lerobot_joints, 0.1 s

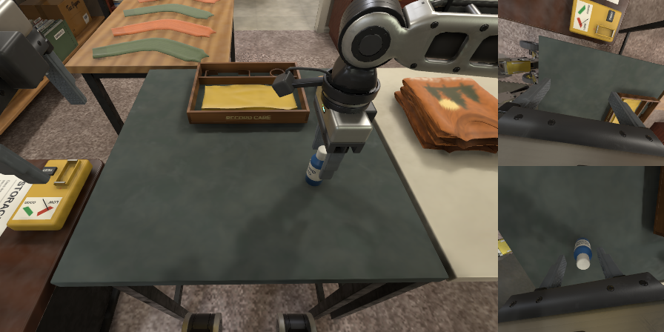R joints 94 40 -94 114 92 -87 -16, 388 -129 73, 0 0 -100, 100 0 0, 58. L joints 99 66 -71 132 104 -104 -22, 327 234 192, 14 -1 -99, 99 0 14, 110. Torso joints 305. Base. Head 0 52. Camera 116 0 391, 62 0 -78, 0 -100 0
{"right_j1.pos": 94.2, "right_j2.pos": 40.4, "right_j3.pos": -94.4, "right_j4.pos": 114.4, "right_j5.pos": 92.4, "right_j6.pos": -87.1, "right_j7.pos": -16.3, "right_grip.pos": 53, "left_j1.pos": 99.3, "left_j2.pos": 65.6, "left_j3.pos": -71.5, "left_j4.pos": 131.6, "left_j5.pos": 104.1, "left_j6.pos": -103.9, "left_j7.pos": -22.0, "left_grip.pos": 100, "t1.pos": 304.9, "forward.pos": 0.0, "left.pos": 0.0, "turn_left.pos": 0.0, "pan.pos": 0.1, "tilt.pos": 51.5}

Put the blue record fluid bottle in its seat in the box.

{"right_j1.pos": 93.7, "right_j2.pos": 40.4, "right_j3.pos": -96.7, "right_j4.pos": 114.4, "right_j5.pos": 90.9, "right_j6.pos": -84.9, "right_j7.pos": -16.3, "right_grip.pos": 50, "left_j1.pos": 99.4, "left_j2.pos": 65.6, "left_j3.pos": -71.4, "left_j4.pos": 131.5, "left_j5.pos": 104.2, "left_j6.pos": -104.0, "left_j7.pos": -21.9, "left_grip.pos": 100, "t1.pos": 304.0, "forward.pos": -0.1, "left.pos": 0.0, "turn_left.pos": 0.0, "pan.pos": 0.1, "tilt.pos": 51.5}
